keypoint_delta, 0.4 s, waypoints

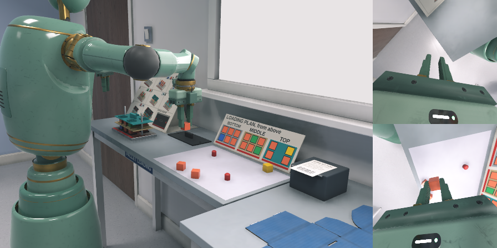R -3 300 1172, 0 100 0, 79 0 61, 24. L -430 285 1846, 1 100 0, -27 1 -96, 20. Base. Camera 441, 0 25 97, 100 0 0

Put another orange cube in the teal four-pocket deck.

R408499620507501505495501494 B500500500
